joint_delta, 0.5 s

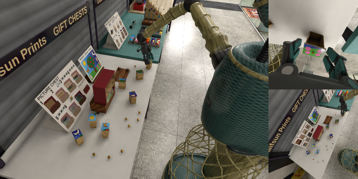R joints 154 64 -23 89 129 69 8, 438 -798 80, -38 18 -91, -43 -90 0, 80. Torso joints 705. Base. Camera 621 647 987, -3 -75 -66, -100 0 5

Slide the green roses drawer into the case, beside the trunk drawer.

R499501501500502500504490 B500500500
